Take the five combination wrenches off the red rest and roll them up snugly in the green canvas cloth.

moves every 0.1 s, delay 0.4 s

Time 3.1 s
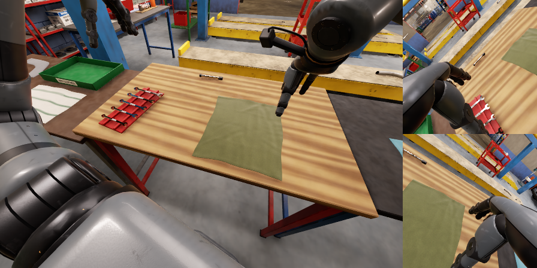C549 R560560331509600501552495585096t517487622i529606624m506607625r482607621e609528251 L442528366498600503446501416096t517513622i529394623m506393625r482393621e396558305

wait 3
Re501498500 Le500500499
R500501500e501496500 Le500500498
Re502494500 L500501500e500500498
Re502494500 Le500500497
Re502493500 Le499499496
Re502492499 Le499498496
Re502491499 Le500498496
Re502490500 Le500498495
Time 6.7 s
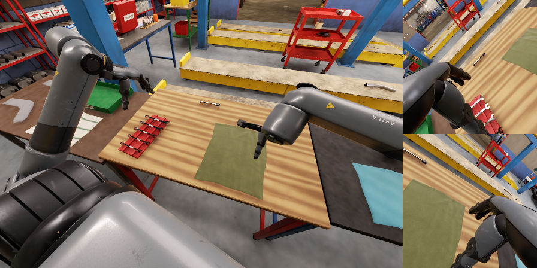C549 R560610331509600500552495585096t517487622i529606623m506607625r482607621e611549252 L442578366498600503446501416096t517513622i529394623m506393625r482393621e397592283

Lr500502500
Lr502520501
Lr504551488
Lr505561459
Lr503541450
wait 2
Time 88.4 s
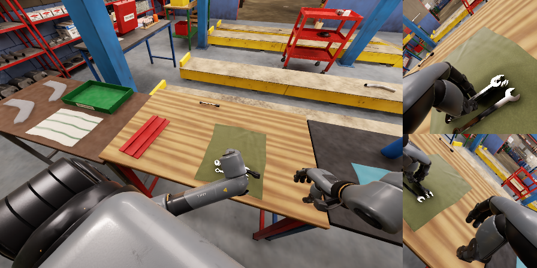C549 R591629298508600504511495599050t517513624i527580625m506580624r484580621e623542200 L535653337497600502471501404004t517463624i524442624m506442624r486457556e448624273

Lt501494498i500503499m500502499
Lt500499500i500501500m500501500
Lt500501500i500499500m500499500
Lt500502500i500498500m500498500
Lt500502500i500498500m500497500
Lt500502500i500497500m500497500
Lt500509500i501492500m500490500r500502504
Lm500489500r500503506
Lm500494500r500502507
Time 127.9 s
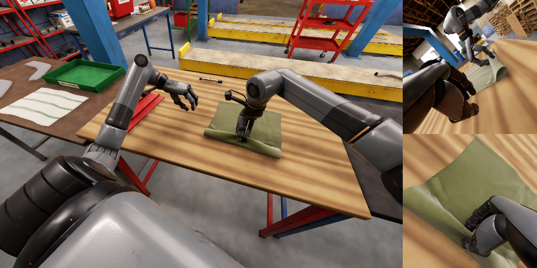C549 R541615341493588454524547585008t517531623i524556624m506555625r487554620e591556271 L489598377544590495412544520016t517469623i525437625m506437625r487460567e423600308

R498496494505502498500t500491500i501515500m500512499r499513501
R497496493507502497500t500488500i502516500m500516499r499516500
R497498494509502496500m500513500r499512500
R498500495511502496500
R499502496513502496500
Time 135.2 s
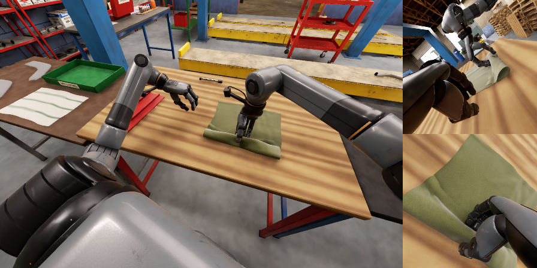C549 R541613340490586450530550581036t517521623i526573624m506573625r485573621e590554271 L489598377544590495412544520016t517469623i525437625m506437625r487460567e423600308

R502488504504500499500 L508497505500493502500
R502483506506501498500 L511495507500489503500
R505481508507501497500 L513494509500487504500
R508482510508500497500 L514494510500485504500
R513486513508500497500 L516494511500484505500
R518491513507500498500 L516495510499484505500
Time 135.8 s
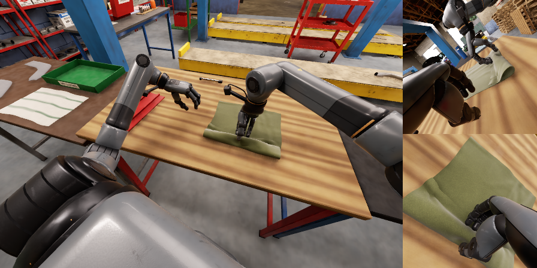C549 R541610341491588453530547583036t517521623i526573624m506573625r485573621e591552271 L491598379543590497411542514032t517478623i526429625m506429625r487460567e423600308

R520494514507500498500 L516495510499484504500
R521496514507500497500 L517495509500484504500
R521497514506500497500 L517496509499484505500
R521498515506500498500 L517497509499484504500
R520499515506500498500 L517498509499484504500
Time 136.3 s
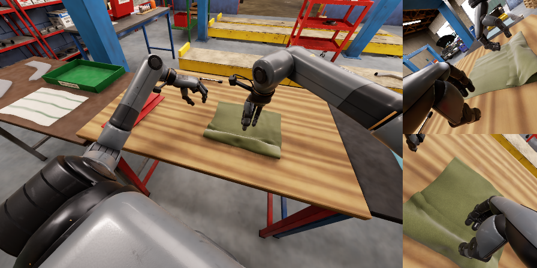C549 R547602348495594466533534588036t517521623i526573624m506573625r485573621e593547270 L498595385534594506407534488034t517478623i526428625m506428625r487460567e423600309

R520499514505500498500 L517499507498484504500
R520500513505500498500 L517499507498484503500
R520500513506500498500 L518500507498484503500
R521501513506500498500 L518501507498484504500
R521502513506500498500 L518501506497484504500
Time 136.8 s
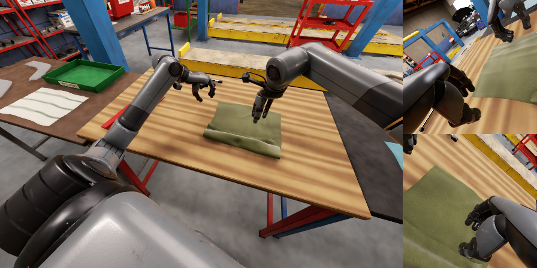C549 R559600357500597477534522592036t517521623i526573624m506573625r485573621e596546268 L507594391523597512412526460034t517478623i526428625m506428625r487460567e426599312

R520502513506500498500 L519502506497485503500
R520502514506500498500 L519503506497485503500
R519503514506500498500 L518503506497484503500
R519505514506500498500 L519503507497484503500
R518508515506500498500 L519504507497484504500
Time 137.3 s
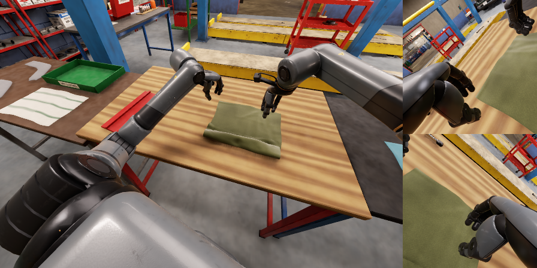C549 R570600365503599487534511593036t517521623i526573624m506573625r485573621e598546266 L515594395512598513427517434034t517478623i526428625m506428625r487460567e434598317

R516511515505500498500 L519505505498485504500
R513512513505500498500 L516508504498487503500
R510512512505500498500 L511512504498490502500
R507509509 L506512503499494501500
R505506506502500499500 L502510501
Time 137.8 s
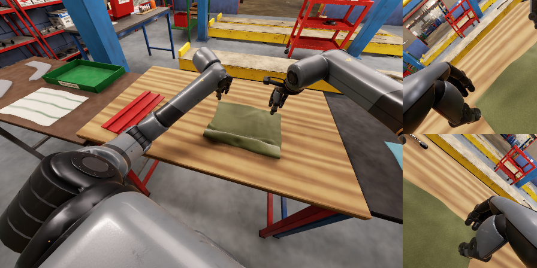C549 R581602373507600498534500594036t517521623i526573624m506573625r485573621e598549266 L524596399503600508450508414034t517478623i526428625m506428625r487460567e447596323

R504503503 L500506500
hold
hold
hold
R502500500501501500500 L502500500 B500500501
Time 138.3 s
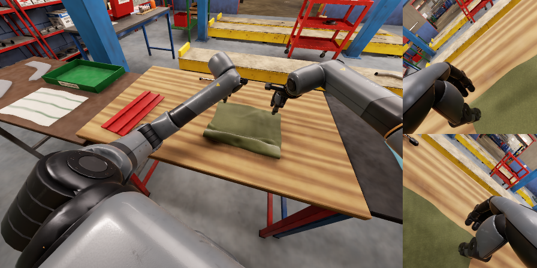C549 R586608380510599504534493594036t517521623i526573624m506573625r485573621e596552267 L529602401498600506463504407034t517478623i526428625m506428625r487460567e454595324

R503500500 L503500500 B499500503
R504500499 L505500500 B498500506
R504499499 L506499501500501500500 B498500510
R506499499500501500500 L507499501 B497500513
R509500499500502500500 L510500501500502500500 B496500515
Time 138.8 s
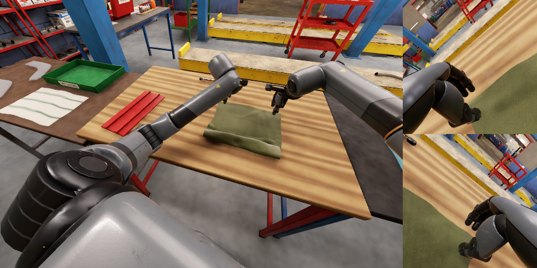C549 R587608380510599505535492593036t517521623i526573624m506573625r485573621e596552267 L529603401498600506463505407034t517478623i526428625m506428625r487460567e454596324

R513500497500502500500 L514500500500502500500 B496500517
R517500494500503500500 L519499499501503500500 B496500518
R520500493500503500500 L522500499500503500500 B495500520
R522500492500503500500 L524500499500503500500 B495500521
R523499492500504500500 L525500498500504500500 B495500522
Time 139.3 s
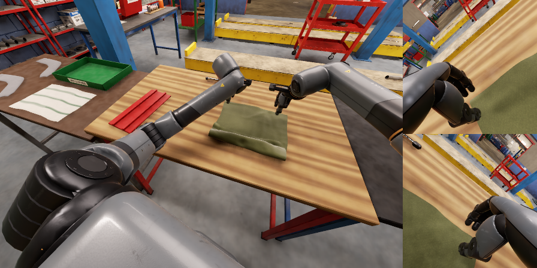C549 R591608379510599505537491593036t517521623i526573624m506573625r485573621e598552266 L534603401498600505461504408034t517478623i526428625m506428625r487460567e458594325

R524500491499504500500 L527500497500504499500 B494500523
R524500489499504500500 L528500496500504499500 B494500523
R524499488500504500500 L529499496501504500500 B494500523
R526500488500504500500 L530499495501505500500 B494500522
R526501487500505500500e511503487 L529500494500505500500 B495500522
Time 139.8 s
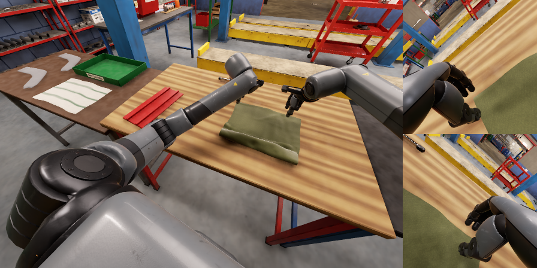C549 R603608375510599505543492590036t517521623i526573624m506573625r485573621e602552262 L547603401498600506455504411034t517478623i526428625m506428625r487460567e467592326

R524500487500505500500 L528500494500504500500 B495500521
R523499487500504500500 L527500494500504499500 B495500519
R523499487500504500500 L526499493500504499500 B496500517
R520499486500504500500 L524499492500504500500 B496500515
R518500488500503500500 L523499493501503500500e514489498 B497500513
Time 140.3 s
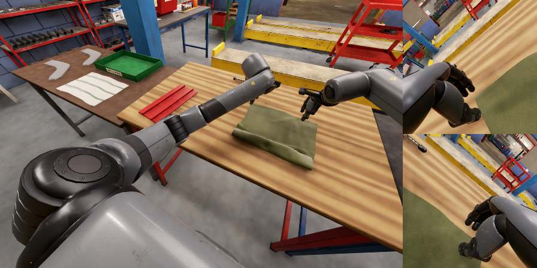C549 R617607368510599503550492586036t517521623i526573624m506573625r485573621e608551256 L563602398499600506448504415034t517478623i526428625m506428625r487460567e478587327

R516500489500503500500 L519500494501503500500 B497500511
R513500491 L516500494 B498500508
R511501491499502500500 L513500494500502499500 B499500505
R509499492500502500500 L510500495500502499500
R507500494 L508500496500502500500
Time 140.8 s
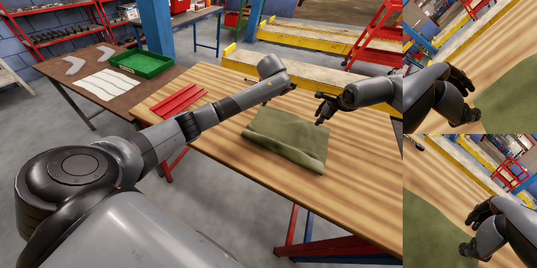C549 R628608361511599503556492583036t517521623i526573624m506573625r485573621e613551249 L577602395499600506442505418034t517478623i526428625m506428625r487460567e487583325

R505500495500501500500 L506499497
R503499496 L504499498
hold
R500500500
hold
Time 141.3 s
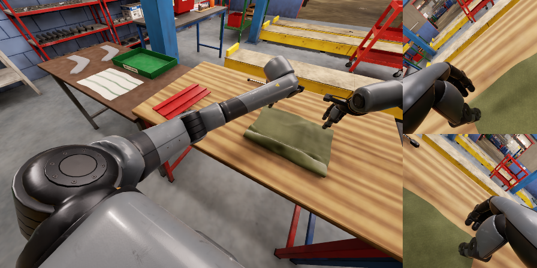C549 R633608356511599503558492581036t517521623i526573624m506573625r485573621e615551246 L583602392500600506439505421034t517478623i526428625m506428625r487460567e491581324

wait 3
R500500500
Re500498500 Le500497499
Re500495500 L500501500e499495499
Re499494501 Le499494498
Re499493501 Le499493498
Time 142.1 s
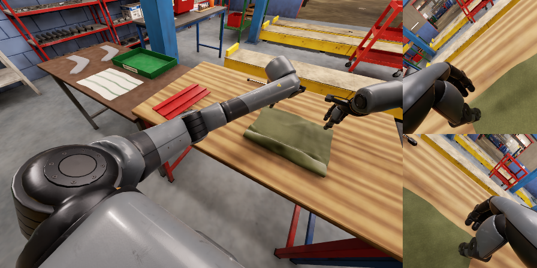C549 R634608356511599502559492581036t517521623i526573624m506573625r485573621e615550245 L584602392500600506439505421034t517478623i526428625m506428625r487460567e492580324

R500501500e499492501 Le499490497
Re499491501 Le499489497
Re499490501 Le499488497
Re498489502 Le499487497
Re498488502 Le500486496
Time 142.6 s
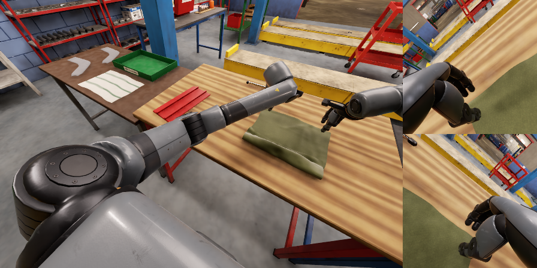C549 R634613356511599502559492581036t517521623i526573624m506573625r485573621e615553245 L584608392500600506439505421034t517478623i526428625m506428625r487460567e491582323

Re498488502 Le500486496
Re498489502 Le500486496
Re497490502 Le501486496
Re497489502 Le501485496
Re497489503 Le501484496
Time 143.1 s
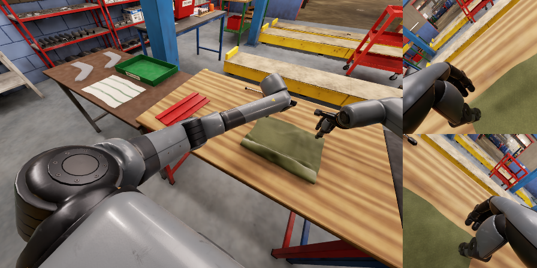C549 R634624356511599502559492581036t517521623i526573624m506573625r485573621e614558246 L584618392500600506439505421034t517478623i526428625m506428625r487460567e491586321

Re496489503 Le502484496
Re496489503 Le502484496
R500499500e496489503 Le503483496
Re496491503 L500499500e503485496
Re497493502 Le502488497
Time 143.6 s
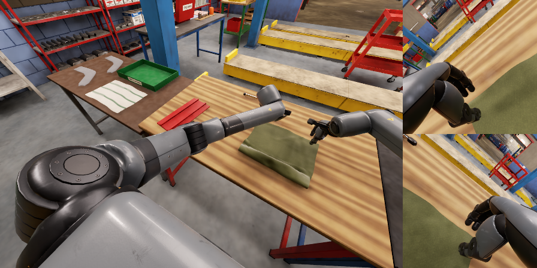C549 R634635356511599502559492581036t517521623i526573624m506573625r485573621e613563248 L584629392500600506439505421034t517478623i526428625m506428625r487460567e492589319

Re498495501 Le502491498
R500499500e498496501 Le501493498
Re499497500
hold
hold
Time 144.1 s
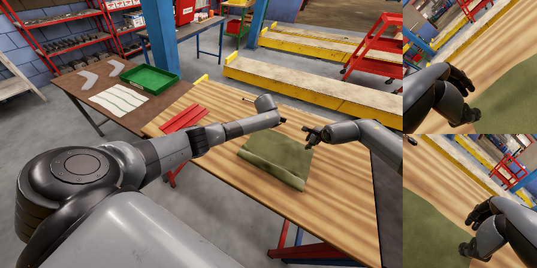C549 R634644356511599502559492581036t517521623i526573624m506573625r485573621e610567250 L584638392500600506439505421034t517478623i526428625m506428625r487460567e493589317

Rt500501500i500499500m500499500r500499500
R500500500t500503500 L499500500
R499501500t500501500 L499501499
R499503500 L500503499
R500505500 L500504499
R500506499 L500504499
R500505499 L500505500
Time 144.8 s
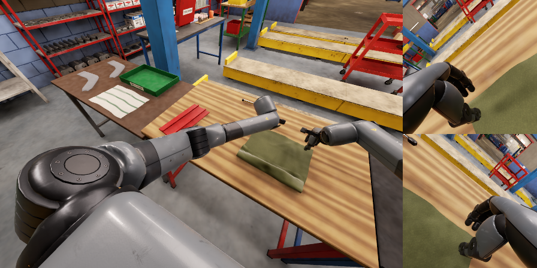C549 R634645356511599502559492581034t517522623i526572624m506572624r485573621e610567250 L584640392500600506439505421034t517478623i526428625m506428625r487460567e494589317

R499505499 L499506500
R499505499 L499505500
R499505499 L499505500499500500500
R499505500 L500505500
R500505500 L500505499
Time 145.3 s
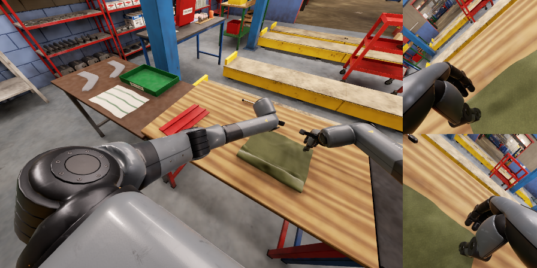C549 R634648356511599502559492581033t517522623i526572624m506572624r485572621e609568250 L584642391500600506439505421034t517478623i526428625m506428625r487460567e494590316

R500505499 L500504498
R500504499 L500504499
R499503499 L500503499
hold
hold
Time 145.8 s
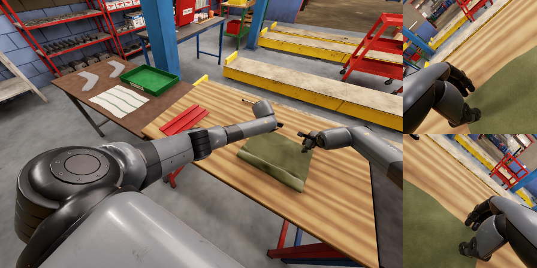C549 R633651355511599502559492581033t517522623i526572624m506572624r485572621e608570251 L584645391500600505439504421034t517478623i526428625m506428625r487460567e495589315

hold
L500500500
hold
R500500500 L500500500
R500501500 L500501500
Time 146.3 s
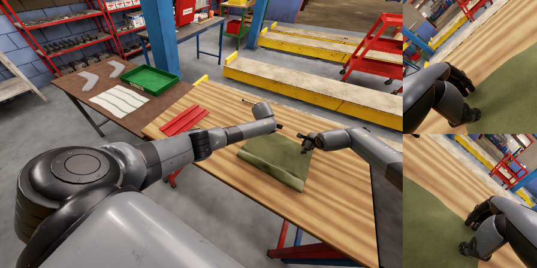C549 R633652355511599502559492581033t517522623i526572624m506572624r485572621e608570251 L583647391500600505439504421034t517478623i526428625m506428625r487460567e495590315

R500502500 L500502500
R500503500 L500503500
R500504500 L500503500
L500504500
R500505500
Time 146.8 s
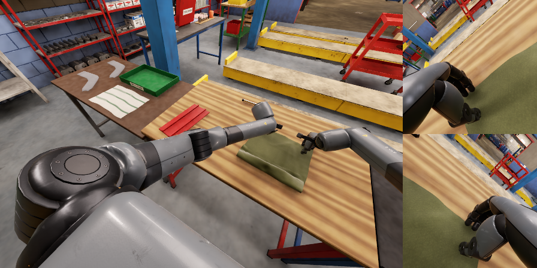C549 R633652355511599502559492581033t517522623i526572624m506572624r485572621e608570251 L583647391500600505439504421034t517478623i526428625m506428625r487460567e496590315

Rt501499501 L500505500
R500504500499501500500t501499501
L500505501
R501505501500500500500t501498501 Lt501501501
hold
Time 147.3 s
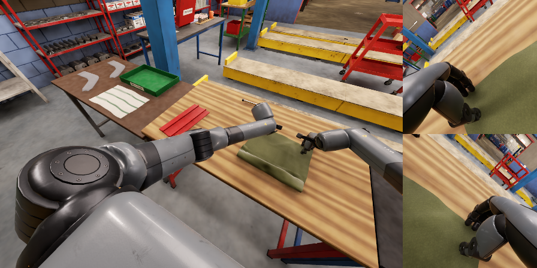C549 R633653356511599502559492581033t516522623i526572624m506572624r485572621e608571252 L584648392500600505439504421033t517478623i526428625m506428625r487460567e497589315

hold
R500505500t501503500i500498500m500497500r500497500 Lt501497500i500502500m500503500
R499505499t501506500i500496500m500495500r501494500 L499505499t500495500i500504500m500506500
R499505498m500495500 L498505498t500494500i500504500
R499505497t501506500i500496500m500495500r501494500 L498505498i500505500m500506500
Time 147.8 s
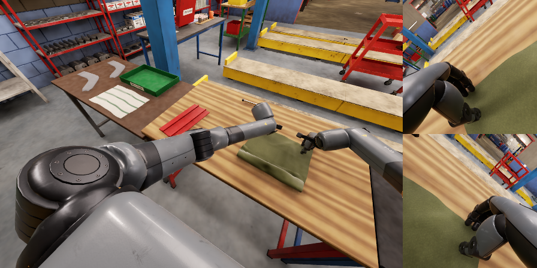C549 R634653356510599502559492580033t516522624i526572624m506572624r485572621e608571252 L584648392500600505439504421034t516478624i526428625m506428625r487460567e497589315

R499505497t501505499i500496500m500495500r501494500 L498506498t501495500i500505500m500506500
R499505498t500505500i500496500m500495500r501494500 L498505498t501496500i500505500m500506500
R499505498t500504500i500496500m500495500r501494500 L497505498t501495500i500505500m500506500
R499505497t501504500i500496500m500495500r501494500 L498505498t501496500i500505500m500506499
R499505497t501504500i500496500m500495500r501494499 L498505498t500496500i500505500m500506499
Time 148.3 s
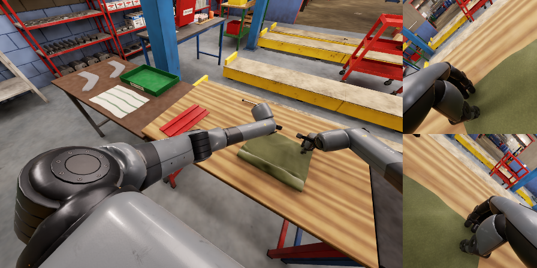C549 R633653355510599502559492580023t516527624i525568624m506566625r486566621e609571251 L583648391500600505439504421023t516473624i525433625m506435625r487460567e496591315

Rt501504500i500496500m500495500r501494499 Lt500496500i500505500m500506500
Rt500503500i500496500m500495500r501494500 Lt500496500i500505500
Rt500504500i500495500m500495500 Lt501496500i500505500m500505500
Rt500504500i500495500m500495500r500495500 Lt501495500i499506500m500505500
Rt500505500i500495500m500495500 Lt501495500i499506500
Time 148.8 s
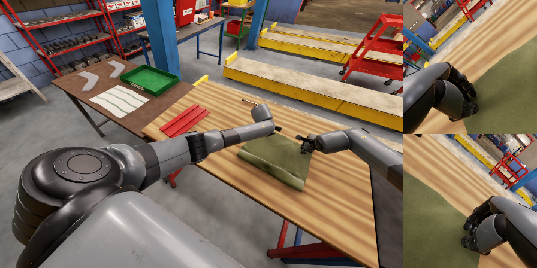C549 R632653353511599502559492580009t516535623i525561624m506558625r487556621e610570250 L582648389500600505439504421007t516466623i525441625m506444624r487460567e493593315

R502506501t501505500i500495500m500495500 Lt501494500i499506499
Rt501506500i500495500 L500506502t501494500
Rt501501499i500495499 L500506502t501492499
R502505501t501507498m500497499 Lt501494498m500502499
Rt501511497i500495498m500496498 L500506502t501490497i500506498m500504498r500500498
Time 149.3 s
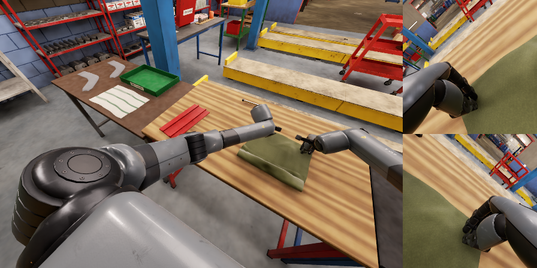C549 R632653353511599502559492580000t516538624i524554625m506551625r487548621e610570250 L582648389500600505439504421000t516462624i524448625m506451625r487460567e493593315

Rt502514496i500494498 Lt502487495i499508497m500506497r500500497
Lr500500497
Lr500500497
Lr500500497
Lr500500497
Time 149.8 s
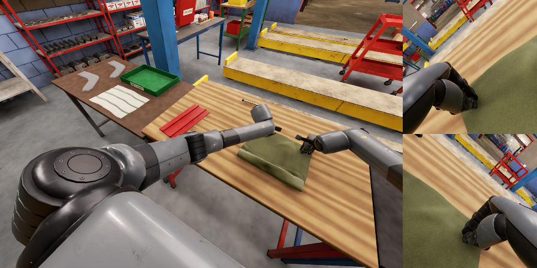C549 R632653353511599502559492580000t516540624i524550625m506547625r487547621e610570250 L582648389500600505439504421000t516460624i524450625m506452625r487460566e492593315

Lr500500497
Rt502517494i499491496m500495497 Lt502483494i499509496m500507496
Rt503524490i499487494m500493496 Lt504475490i499513495m500510494r500499498
Rt504526489i499487494 Lt504474489i499514494m500511493
Rm500493496 Lr500499498
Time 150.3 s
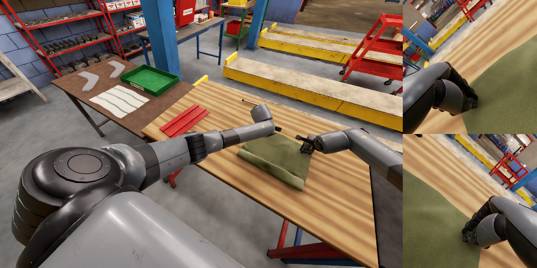C549 R632653353511599502559492580000t516541624i524551625m506548625r487547621e610570250 L582648389500600505439504421000t516460624i524450625m506453625r487460561e492593315

R501504500i499486494 L500504502r500499498
R501503500 L500503501r500499499
R501501500 L500501501
R501498500 L499498501
R500495499 L498494500m500510494
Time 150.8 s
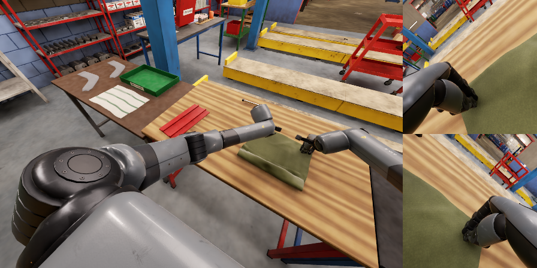C549 R632653353511599502559492580000t516543624i524550625m506547625r487547621e610570250 L582648389500600505439504421000t516458624i524451625m506454624r487458557e492593315

R499491498 L498491498
R498490497 L497490496
R496489496 L497489495
R497491496 L497491497t501499500i500498500m500495500r500500502
Rt501499500i500500499m500503500r500504500 L499495499r500501505
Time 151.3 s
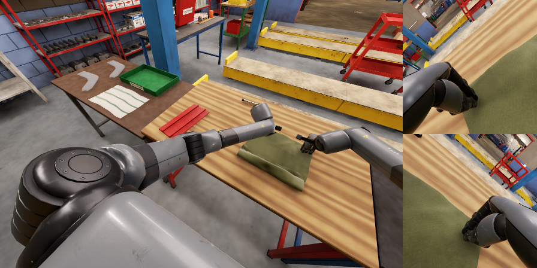C549 R631651352511599502559492580000t516543624i524551625m506548625r487547621e610569248 L581646388500600505439504421000t516458624i524451625m506454624r486458557e490594315

Lr500502506
Lt501489496i500506497m500503498
Rt501511496i499493497m500498498 Lt502486495i499508497m500506497r500500501
Rt502517493i499490496m500496497 Lt502484494i499509497m500507497r500499498
Rt502519493i499489496 Lt503483493i499510496
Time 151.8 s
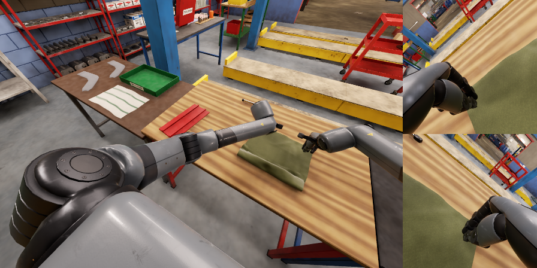C549 R630647351511599502559492580000t516542624i524552625m506549625r487549621e613566246 L580642387500600505439504421000t517459624i524447625m506449624r487458560e487595316

Rt503520491i499487495m500495497 Lt502488496i499507497m500504498r500500498
Rt503518492i499488495 Lt502490496m500503498r500500499
Rt503513495i499490496m500496498 Lm500504498
Rt503514494i499489496 Lt502488495i499508497
Rt503515494 Lt502484494i499509497m500506497
Rt502514495i499490496 Lt503483493i499510496m500507496r500500499
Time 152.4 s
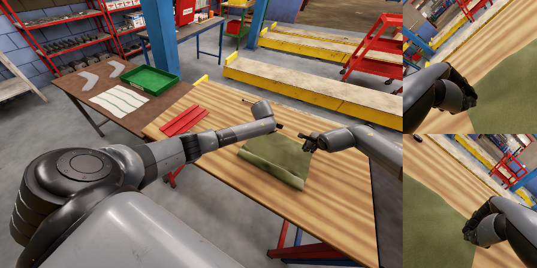C549 R630648351511599502559492580000t516545623i524552625m506551624r487551621e613566246 L580642387500600505439504421000t516457623i524448625m506450624r487459561e488595316

Rt502512495i499491496 Lt502485494i499509496m500506497
Rt502511496m500497499 Lt502488496i499508497m500505498
Ri499492497 Lt502486495i499509497m500505498
Rt503514494i499490496m500496498 Lt502487495i499508497
Rt502512495i499491496 Lt501493498i500505498m500502499
Rm500497498 Lt501494498r500500501
Rt503516494i499489496m500496498 Lt501493497r500500502
Rt503519492i499488495m500495497
Rt503517493i499488495m500495498 Lt502490497i499506498m500504498
Rt503512495i499491496m500496498 Lt502485494i499509496m500506496
Rt503513495i499490496 Lt502486495i499508497m500505497r500500499
Lt502489496i499507497m500504498
Rt503515494 Lt502487495i499508497m500505498
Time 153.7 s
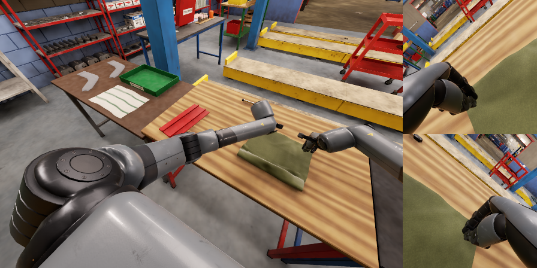C549 R630648351511599502559492580000t516545623i524552625m506551624r487551621e613566246 L580642387500600505439504421000t516457623i524448625m506451624r487459561e488595316

Rt502513495i499491496m500497498r500501500 Lt502489496i499507497m500504498
R501500501t502501498i500501499m500505500r499508501 L501501501500500501500t501500499i500498500m500495500r500500502
R502500503499500501500t501485501i501508499m500514501r498517501 L502501503499500501500t501515500i501486500m500484501r500501505
R503500505t501480501i502517500m500518501r498519500 L503501504499500501500t501519501i502482500m500481501r500501505
R504500506499500501500t500480501m500513500r499512499 L503501506499500501500t500519501i501484500m500483501r500501504
R504500506498500501500i501511500m500509499 L504502507498500501500i501492500m500491500
R505501506498500501500m500504500r500502500 L505502507498500501500
R505502506498500501500i500502500r500501500 L506503507499500502500
R505503506498500501500 L505504506499500502500
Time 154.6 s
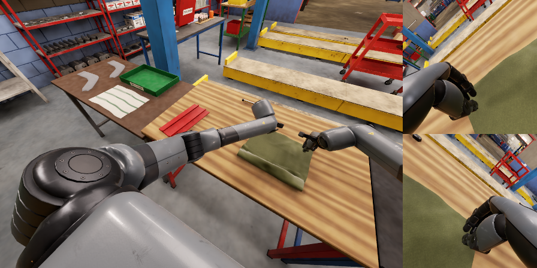C549 R631648352510600501559494580012t517533623i525561624m506563625r486567622e612567247 L581643388498600504439502421015t517467623i525436625m506437625r487460565e490593316

R504505505 L504506504499500501500
R503506503500500501500 L501507503
R501507501 L500506502
R500506501 L499506500
R500504501 L499504500
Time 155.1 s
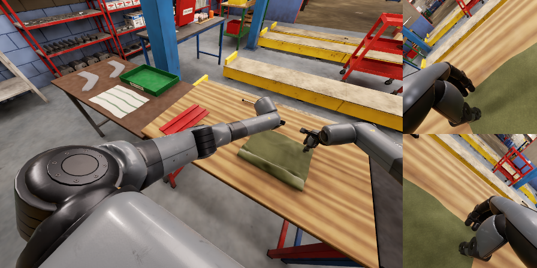C549 R634649355507600497559498581033t517522623i526572624m506572625r485572621e607569252 L584644392496600501439498421033t517478624i526428625m506428625r487460566e499585315

R500502501 L500503500
L500502500
R500501500
Li500499500
hold
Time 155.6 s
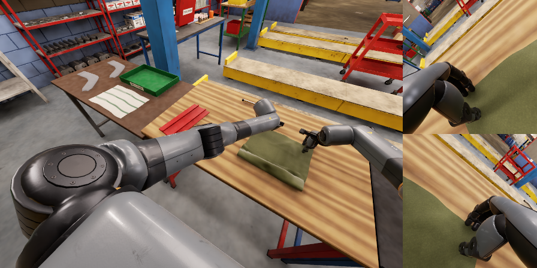C549 R634652356506600497559499581033t517522623i526572625m506572625r485572621e605571254 L584648393495600501439498421033t517478624i526428625m506428625r487460566e504583313

hold
R500502500 L499503500
R500503500
R500504500 Li500498500
R500505500 L499504500
Rm500501500
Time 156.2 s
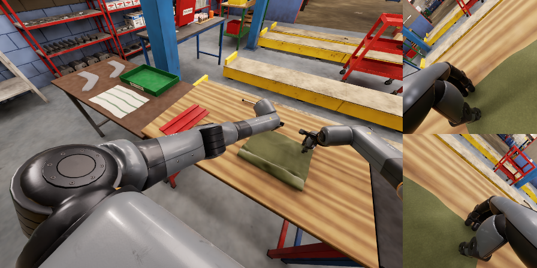C549 R634652356507600497559499581033t517522623i526572625m506572625r485572621e605571255 L584648393496600501439498421033t517478624i526429625m506428625r487460566e504582313

hold
Ri500501500 L500505500
hold
Li500498501
Li500497501m500499501
